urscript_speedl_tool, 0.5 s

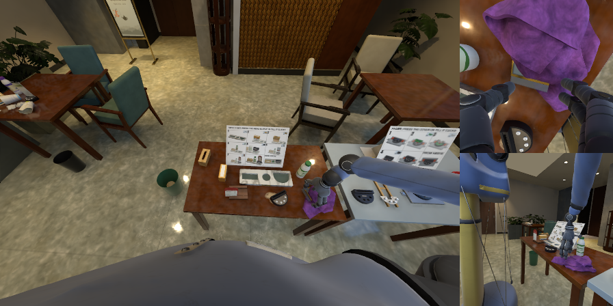R 499 930 361, -1 100 3, 29 3 -96, 87, tips 0 -53 176, 15 56 178, -15 56 178. Base. Camera 1742, 0 80 60, 100 1 0

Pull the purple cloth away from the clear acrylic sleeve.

speedl(in_tool([0.000, 0.001, 0.000, 0.00, 0.00, 0.00]), a=5)
rq_move(182)
set_thumb([0.000, 0.057, 0.004])
set_index([0.000, -0.028, 0.000])
set_middle([0.000, -0.029, 0.000])
set_base([0.000, 0.000, 0.000])
